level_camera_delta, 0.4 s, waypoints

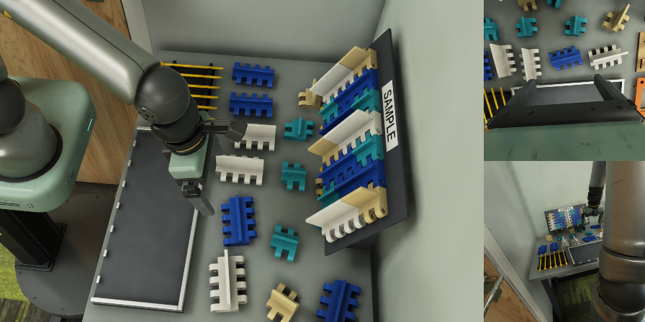R -50 716 419, 26 97 -2, -10 0 -100, 110. Base. Camera 1695, 0 84 54, 100 0 0

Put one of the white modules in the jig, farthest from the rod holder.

R500525500
